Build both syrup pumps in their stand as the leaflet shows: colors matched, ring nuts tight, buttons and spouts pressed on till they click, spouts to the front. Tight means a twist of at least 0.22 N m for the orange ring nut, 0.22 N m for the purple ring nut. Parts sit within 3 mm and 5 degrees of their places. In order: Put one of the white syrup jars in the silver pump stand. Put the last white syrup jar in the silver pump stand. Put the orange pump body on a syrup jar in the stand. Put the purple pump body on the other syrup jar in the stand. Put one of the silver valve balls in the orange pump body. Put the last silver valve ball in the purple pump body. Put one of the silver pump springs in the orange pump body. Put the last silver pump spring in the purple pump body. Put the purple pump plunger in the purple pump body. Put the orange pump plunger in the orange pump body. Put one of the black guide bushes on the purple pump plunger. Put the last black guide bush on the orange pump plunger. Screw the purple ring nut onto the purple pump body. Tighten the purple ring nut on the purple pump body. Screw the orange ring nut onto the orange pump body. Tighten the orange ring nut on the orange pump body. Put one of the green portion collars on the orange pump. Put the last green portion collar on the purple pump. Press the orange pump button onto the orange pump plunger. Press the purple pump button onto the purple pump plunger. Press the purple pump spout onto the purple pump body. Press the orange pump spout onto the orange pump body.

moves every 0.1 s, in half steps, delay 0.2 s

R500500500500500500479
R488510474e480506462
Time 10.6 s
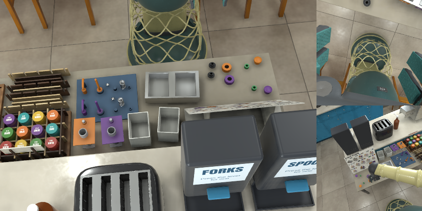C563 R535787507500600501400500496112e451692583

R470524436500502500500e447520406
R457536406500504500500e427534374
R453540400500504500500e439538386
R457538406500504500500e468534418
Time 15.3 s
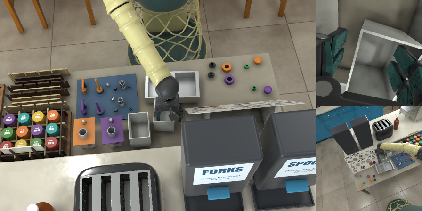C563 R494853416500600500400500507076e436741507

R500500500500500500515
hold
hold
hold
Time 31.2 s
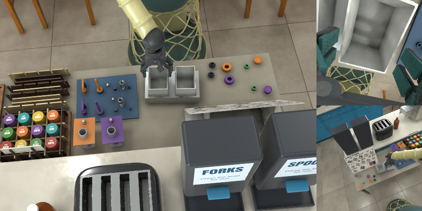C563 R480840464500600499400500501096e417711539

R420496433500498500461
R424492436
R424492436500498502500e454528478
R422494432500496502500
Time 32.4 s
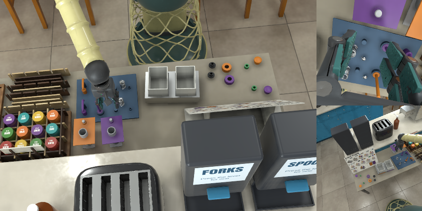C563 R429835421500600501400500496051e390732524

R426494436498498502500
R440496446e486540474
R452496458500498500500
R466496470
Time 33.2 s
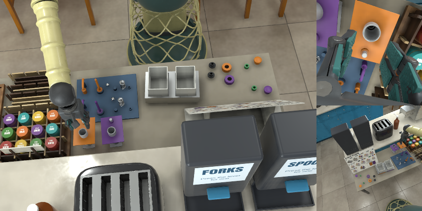C563 R405833401501600500400501493051e385744516

hold
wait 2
R504498500
hold
hold
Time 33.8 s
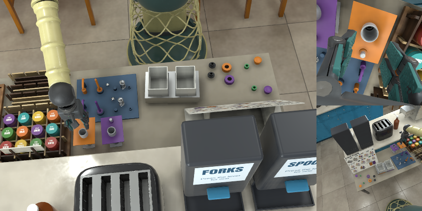C563 R405833401500600500400500493051e386744516

hold
R504522488
R508544476
R508552478
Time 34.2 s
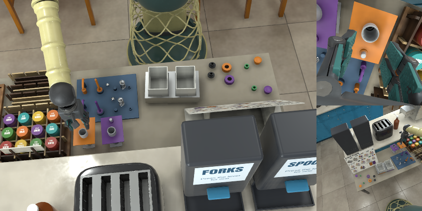C563 R405833400500600500400500493051e386745515

R504542488
R502532498
R502528500
R500520500
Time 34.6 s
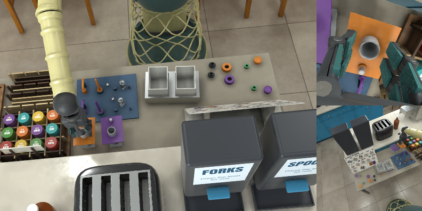C563 R406843396500600500400500493051e388750510

hold
hold
R502498502500500500472
hold
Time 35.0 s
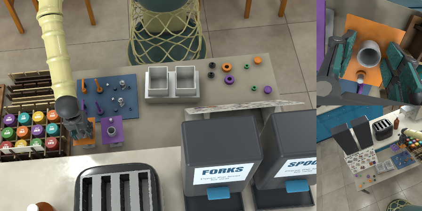C563 R406847396500600500400500493051e388751510

hold
hold
hold
hold
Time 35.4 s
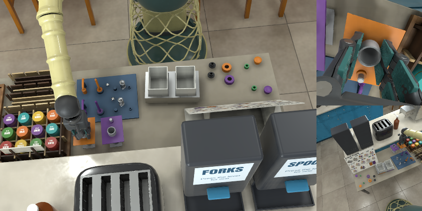C563 R406847397500600500400500493030e388751510

R506462504500500500490
R510424506e500472518
R518398510e504464524
R524394514e512458526
R536398520e518454528
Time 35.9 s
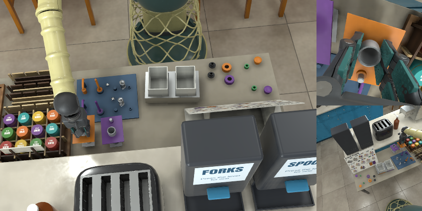C563 R408837397500600500400500493030e389746513

R550410530e520452530
R570436540500502500500e524452530
R588464547e526454530
R596486551e530458526
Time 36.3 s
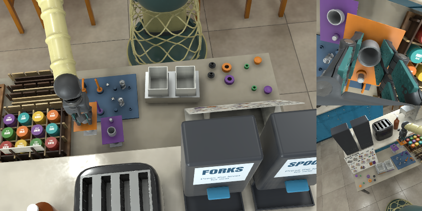C563 R417816403500600499400500493030e393735520

R598496553502502500500e532462524
R598498555e534466522
R596500555500502500500e536468522
R596500555500502498500
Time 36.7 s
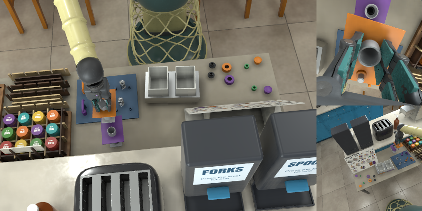C563 R438813414500600500400500495030e400726525

R598502555502502498500
R598502553502502500500
R596502553500502500500e544476516
R596500555500502498500e542478516
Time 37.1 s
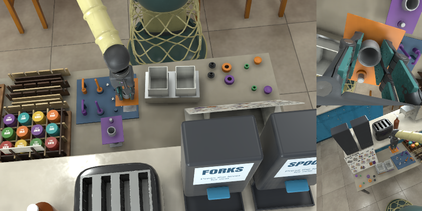C563 R459814426500600500400500497030e410720530

R596500555500502498500e546480514
R596500553
R598502553502502500500
R596502553
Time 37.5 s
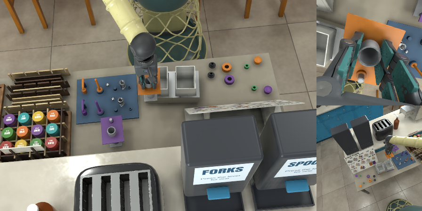C563 R480815438500600499400500498030e421715534

R594502553500502498500
R586500549500502498500e546490514
R576500544e540494508
R554502530e532496506
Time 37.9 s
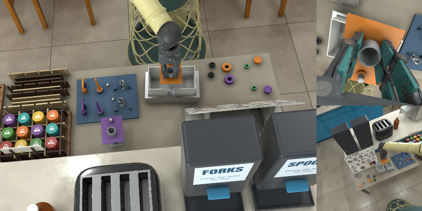C563 R502815449500600499400500500030e434711537

R532500518500502500500e520498504
R514498508e506500500
R504498502
hold
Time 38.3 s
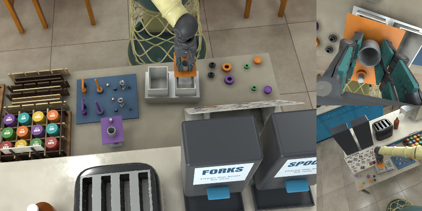C563 R512816455500600500400500501030e439711538

hold
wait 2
R498498500
hold
R498500500
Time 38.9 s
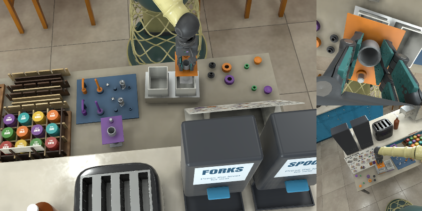C563 R512816455500600500400500501030e438711538

hold
hold
hold
R500536502
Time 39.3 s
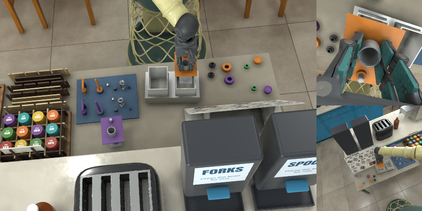C563 R512816455500600500400500501030e438711538

R500576502
R500590498
R500578498
R500556502
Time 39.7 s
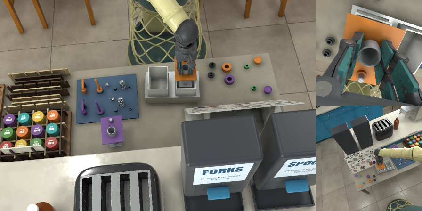C563 R512829455500600500400500501030e441714534

R500540502
R502524500
R500516500
R500512502
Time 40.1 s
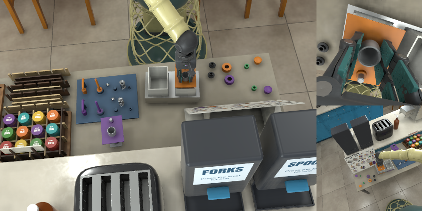C563 R512839455500600500400500501030e444717531

R500512502
R500508500
hold
hold
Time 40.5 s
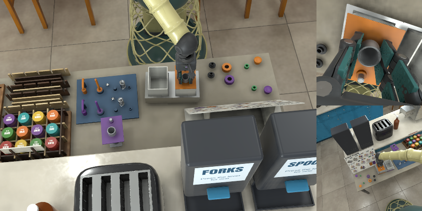C563 R512842455500600500400500501030e444717530

R500502500500500498519
hold
hold
R500498502
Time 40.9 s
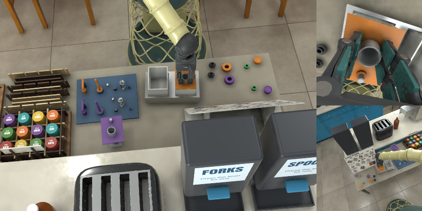C563 R512842455500600500400500501050e444718530

hold
hold
hold
R494460496e484492508
R484428488e470484518
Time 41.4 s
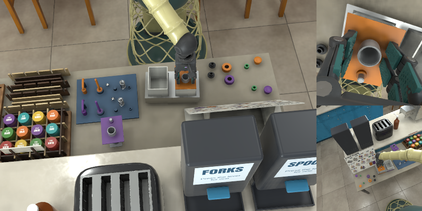C563 R512842455501600500400501501050e444717530

R456444470500498500500e458494504
R430482452500496502505e450510484
R418502441502496500500e446518476
R414502441500496500500e448520476
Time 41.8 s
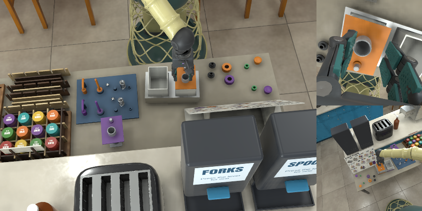C563 R505831451500600499400500500050e435716531

R416500445500496500497e448520478
R418500442500496502500e452522478
R416504441500496502500
R416502441498496500500
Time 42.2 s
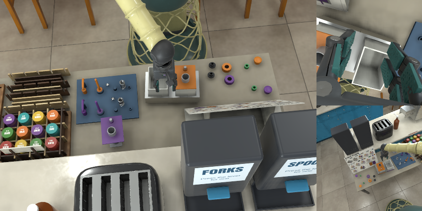C563 R486832438501600500400501497051e423721525

R416500443498496500500
R416502445500494502500
R418502442e458532478
R418502443498496500500
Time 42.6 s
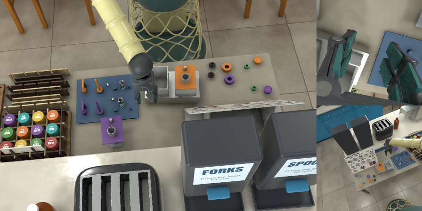C563 R467832425501600500400501493051e413727521

R416500443498496500500
R418502444500496502500
R426502448500496502500
R436502454498496500500
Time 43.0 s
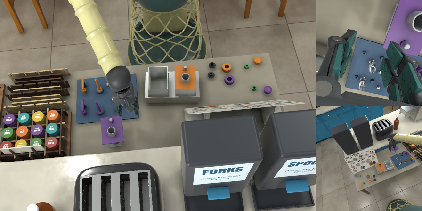C563 R448833412501600500400501490051e405735516

R452500466
R470500480
R488498490
R498498498
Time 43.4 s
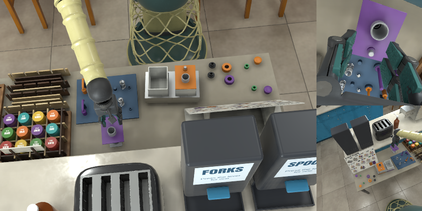C563 R436833403501600500401501488051e401740513

hold
hold
hold
hold
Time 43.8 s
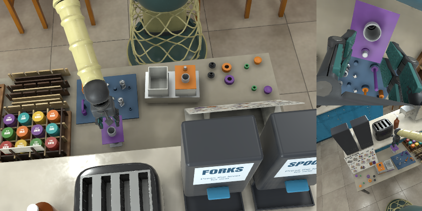C563 R435833403500600500401500488052e401740513

R502498500
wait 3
R504522484500498502500e502522482
R506544470e510538468
R506552474
R502542488
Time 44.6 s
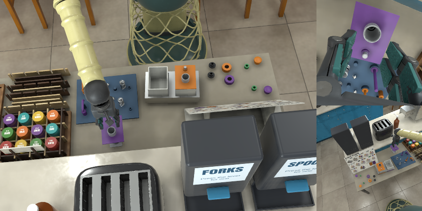C563 R435836400500600500401500487051e402744509

R500532498
R500530500
R500522500
hold
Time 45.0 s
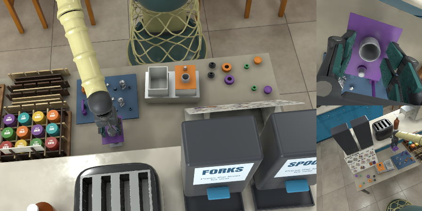C563 R436845398500600500401500487051e403748506

hold
R502498502500500500471
R502500500
hold
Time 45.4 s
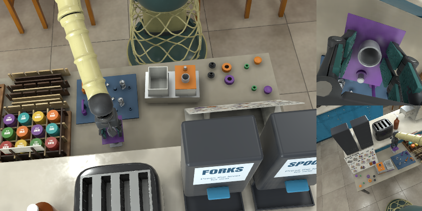C563 R436847398500600500401500487052e403748506

hold
hold
hold
R512470514
R524444532500502500500
